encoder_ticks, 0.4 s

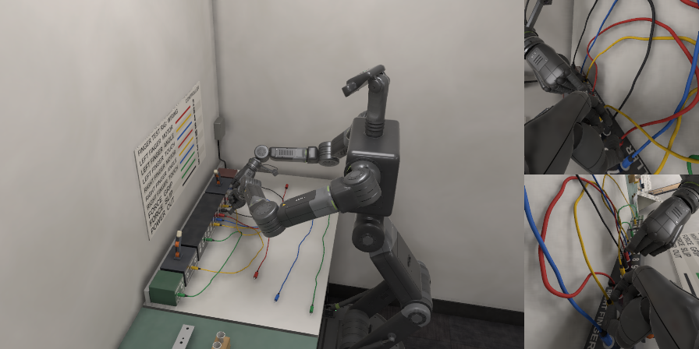R joints 31 32 -24 69 84 -57 -111, 574 -241 37, 60 9 -79, -5 100 7, 0, tips 17 39 106, 18 60 108, 6 45 62, -10 43 56, -22 42 51. L joints 63 8 -87 73 41 -46 -30, 548 -78 55, 61 20 -76, 0 97 24, 7, tips 18 -31 107, 18 -63 108, 6 -43 74, -10 -40 66, -22 -39 59. Torso joints 364. Base. Camera 14 1551 1296, 20 -83 -53, -97 -23 -1
2400,2410,1773,2830,3006,1395,780,0,17,39,106,18,60,108,6,45,62,-10,43,56,-22,42,51,2760,2140,1059,2878,2515,1530,1707,7,18,-31,107,18,-63,108,6,-43,74,-10,-40,66,-22,-39,59,364,0,0,2048

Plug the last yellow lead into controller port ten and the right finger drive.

2416,2401,1771,2807,3007,1392,770,0,20,59,92,22,40,95,6,45,62,-10,43,56,-21,41,51,2760,2140,1059,2875,2517,1531,1705,7,17,-31,107,18,-63,108,6,-43,74,-10,-40,65,-21,-39,60,364,0,0,2048
